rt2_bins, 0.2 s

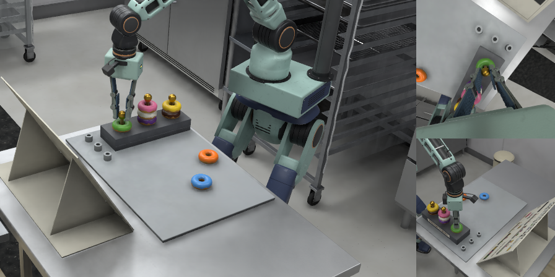R 550 -176 106, 0 0 -100, 43 -91 0, 22. Base. Camera 1871 941 1098, -72 -45 -52, -57 81 9

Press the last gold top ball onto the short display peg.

0 127 128 124 128 128 128 255 128 128 128
